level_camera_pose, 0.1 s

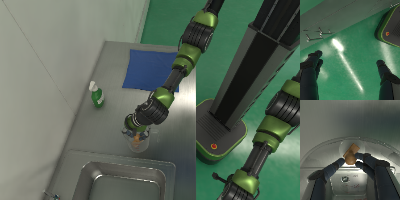R -65 814 365, -3 100 1, 100 3 -8, 24, tips 0 -21 146, 12 20 146, -12 19 146. L 311 922 150, -2 100 -3, 60 3 80, 126, tips 0 75 145, 12 -74 147, -12 -74 147. Camera 1806, 0 83 56, 100 1 0
R484704341497600501600503492024t500500500i500500500m500500500 L578731288498600497560503580126t500500500i500500500m500500500

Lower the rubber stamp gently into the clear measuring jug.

R484702341497600501600503492030t500497500i500502500m500505501
